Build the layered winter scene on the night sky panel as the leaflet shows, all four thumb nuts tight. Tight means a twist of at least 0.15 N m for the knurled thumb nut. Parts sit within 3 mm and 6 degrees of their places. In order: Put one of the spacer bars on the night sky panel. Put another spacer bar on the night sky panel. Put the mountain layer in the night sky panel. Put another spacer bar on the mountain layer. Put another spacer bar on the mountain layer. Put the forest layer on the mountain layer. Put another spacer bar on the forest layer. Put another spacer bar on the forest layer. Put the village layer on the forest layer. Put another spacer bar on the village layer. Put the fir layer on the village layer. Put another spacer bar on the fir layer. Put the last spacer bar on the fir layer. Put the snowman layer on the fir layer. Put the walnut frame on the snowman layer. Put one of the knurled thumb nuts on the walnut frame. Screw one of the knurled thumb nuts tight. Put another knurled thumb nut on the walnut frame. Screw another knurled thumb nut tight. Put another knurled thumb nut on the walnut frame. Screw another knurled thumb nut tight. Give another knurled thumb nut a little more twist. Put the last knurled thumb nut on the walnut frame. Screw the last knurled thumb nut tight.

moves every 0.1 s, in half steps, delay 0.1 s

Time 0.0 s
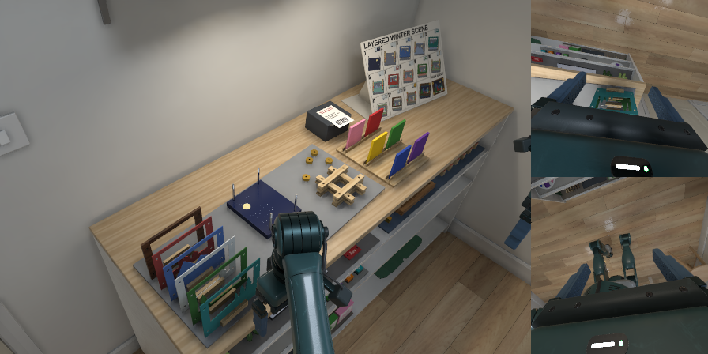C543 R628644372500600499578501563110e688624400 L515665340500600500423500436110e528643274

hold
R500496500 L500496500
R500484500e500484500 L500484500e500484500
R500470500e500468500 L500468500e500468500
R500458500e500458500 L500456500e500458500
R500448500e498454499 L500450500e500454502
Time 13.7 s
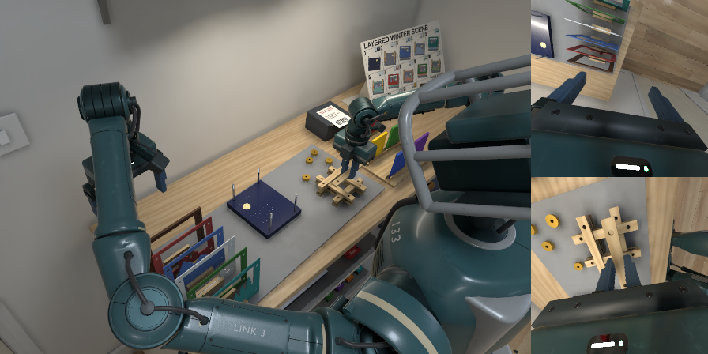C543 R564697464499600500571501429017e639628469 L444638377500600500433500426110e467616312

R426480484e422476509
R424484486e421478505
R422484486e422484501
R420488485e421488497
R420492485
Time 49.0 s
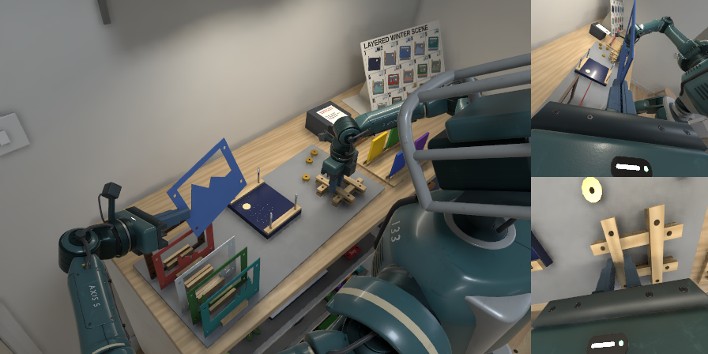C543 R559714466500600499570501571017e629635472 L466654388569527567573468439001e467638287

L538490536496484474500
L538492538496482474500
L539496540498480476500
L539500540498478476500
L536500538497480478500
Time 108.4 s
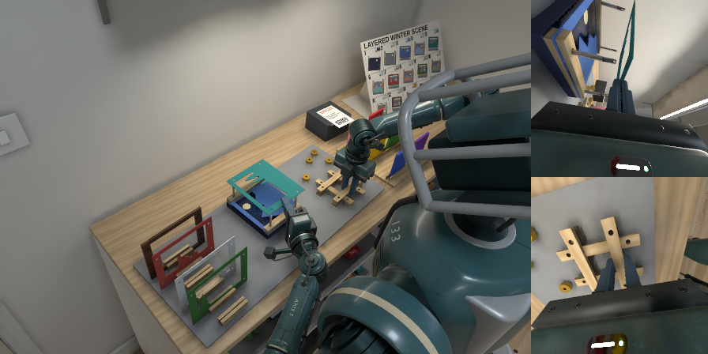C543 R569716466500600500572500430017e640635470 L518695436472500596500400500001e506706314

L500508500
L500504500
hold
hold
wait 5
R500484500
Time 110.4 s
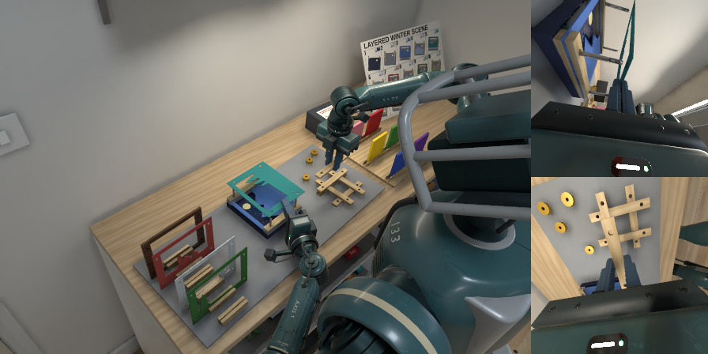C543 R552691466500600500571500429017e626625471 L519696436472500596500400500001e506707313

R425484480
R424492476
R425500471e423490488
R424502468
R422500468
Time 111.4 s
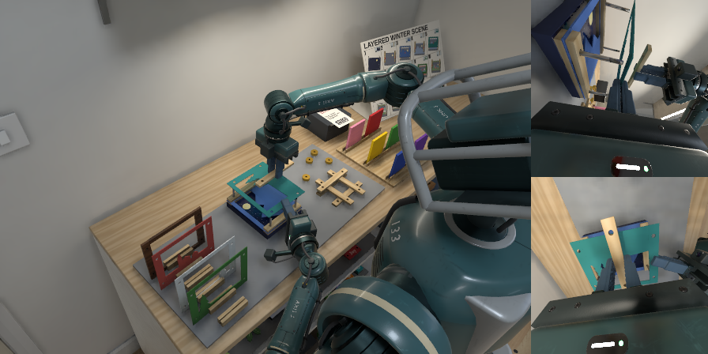C543 R510687451500600500571500429017e584623463 L519697436472500596500400500001e507706313

R463502484
R482500492
R495500497
hold
hold
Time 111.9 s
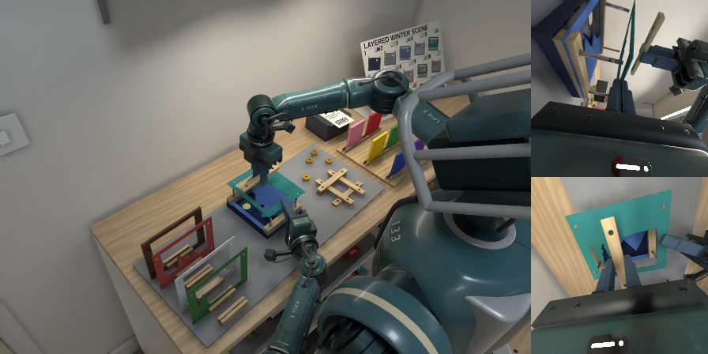C543 R502688447500600500571500430017e576624458 L519697436472500596500400500001e507706313

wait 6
L498500500500498500500
L496500501500496500500
L498502500
hold
L500504500
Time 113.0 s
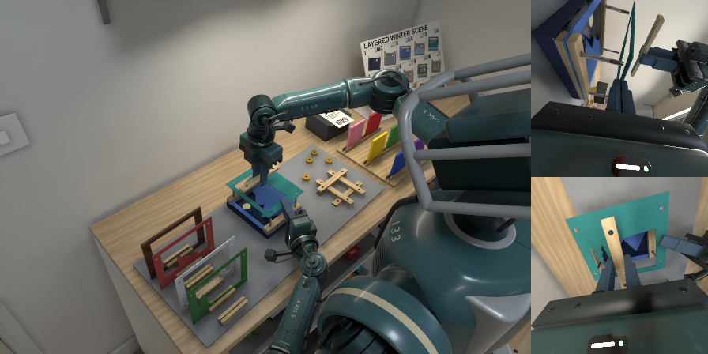C543 R502688447500600500571500430017e576624458 L518697436470500596500400500001e507707314

L500506500
L500508500
L500508500
L500508500
L500506500
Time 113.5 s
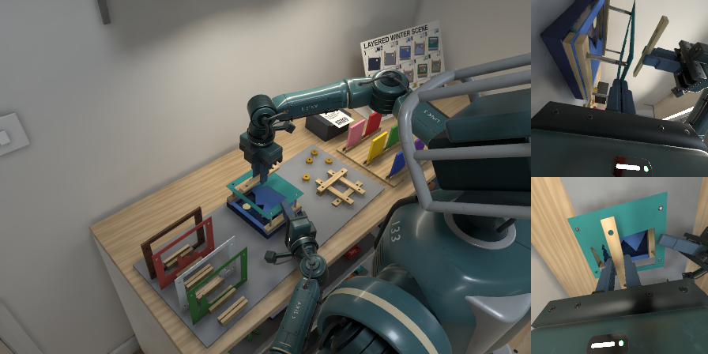C543 R502688447500600500571500430017e576624458 L518699436470500596500400500001e508707313

hold
hold
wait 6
L500504500
L500508500500500498500
L500512500497500497500
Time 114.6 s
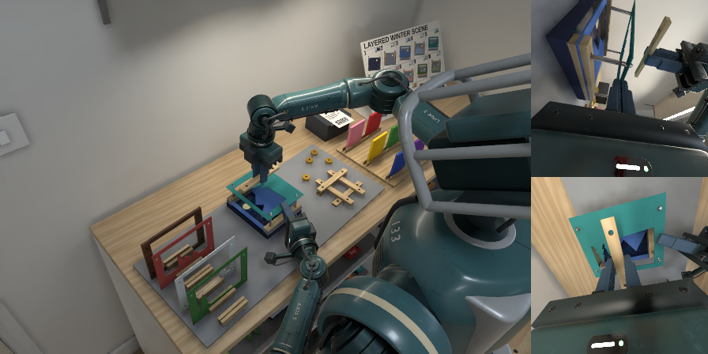C543 R502688447500600500571500430017e576624458 L518700436470500596500400500001e509707313

L500512500
L500512500498500499500
L500512500497500497500
L500512500
L500512500500500498500
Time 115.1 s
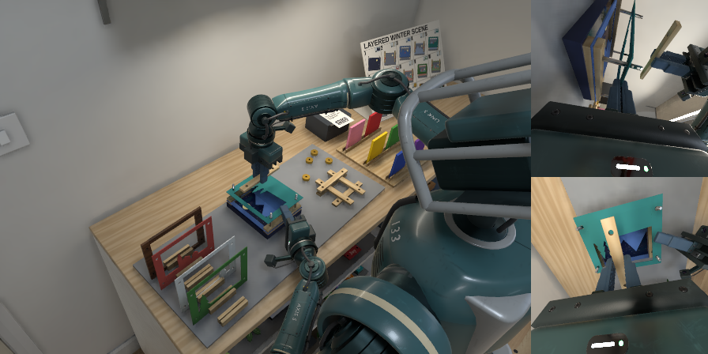C543 R502688447500600500571500430017e576624458 L518703436470504595497400503001e509707313

L500512500498500499500
L500510500498500499500
hold
hold
L500500500
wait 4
L500500500500500500514
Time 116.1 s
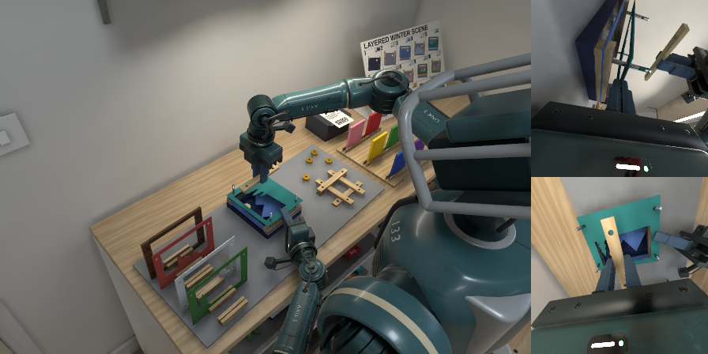C543 R502688447500600500571500430017e576624458 L518706436471505595496400504001e510708312

L500500500500500500511
hold
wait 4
L501500498
L505500495
L506500492
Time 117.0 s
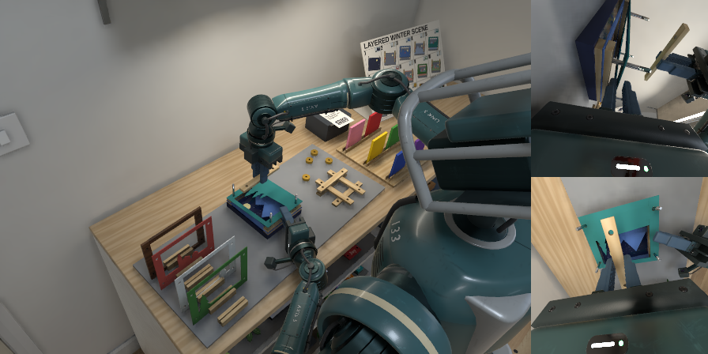C543 R502688447500600500571500430017e576624458 L518706435470505595496400504012e510708312

L510500491
L512500489
L513500486
L512500489
L510500491
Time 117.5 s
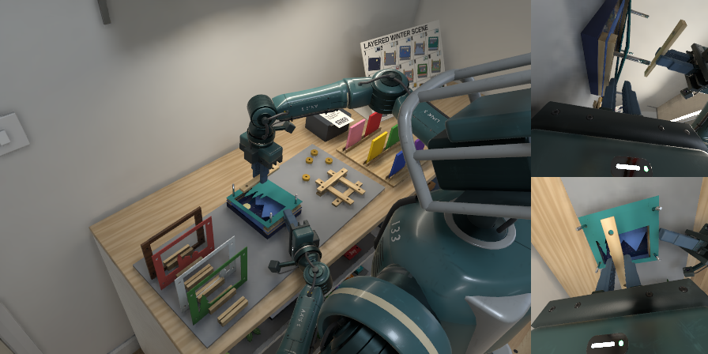C543 R502688447500600500571500430017e576624458 L521706433471505595496400504012e511708310

L508500492
L507500494
L503500497
hold
hold
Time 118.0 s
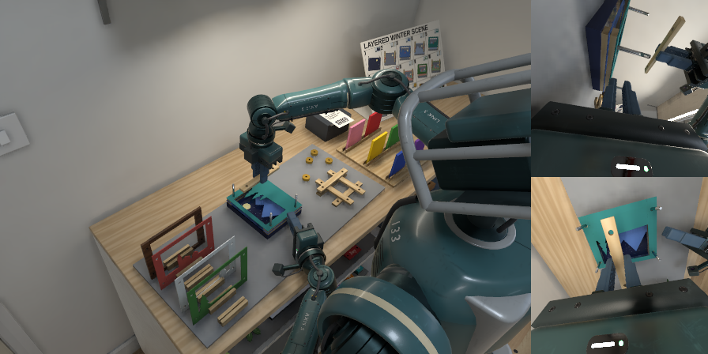C543 R502688447500600500571500430017e576624458 L523706431470505595496400504012e512709308

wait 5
R492504510
R483508523
R475516533
R471520540
R468524543
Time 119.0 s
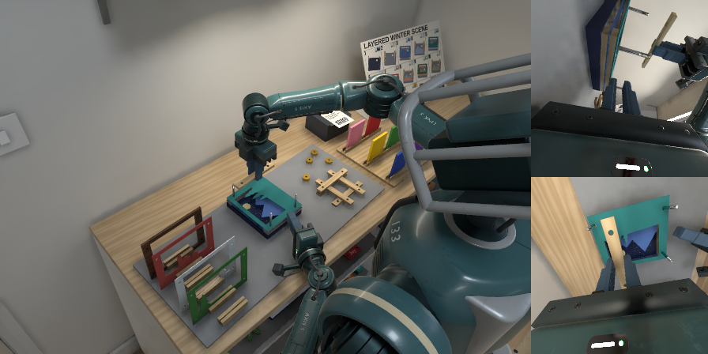C543 R497690453500600500571500429017e573626457 L523706431470505595496400504012e512709308

R469524543
R480522528
R491518515502502501500
R496514507
R497508503500500500500
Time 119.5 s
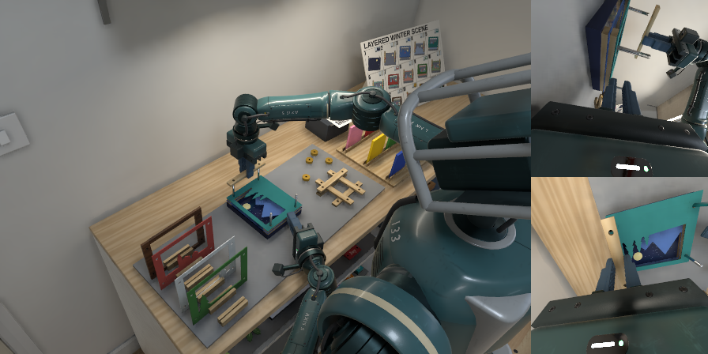C543 R492696461500600501570501429017e566632452 L523706431470505595496400504012e512709308

R498504500
hold
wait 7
R502502500
R502504501
R500506502
